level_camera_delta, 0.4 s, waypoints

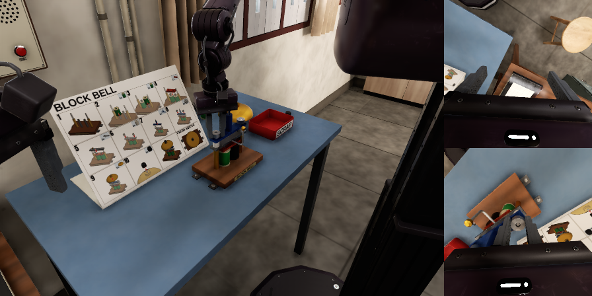R -18 411 697, 0 100 0, -96 0 -29, 25. L -220 225 205, 0 100 0, -29 0 -96, 110. Base. Camera 1382, 0 56 83, 100 0 0

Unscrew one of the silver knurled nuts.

R501499500500431500511 L500500500500500500500 B500500500
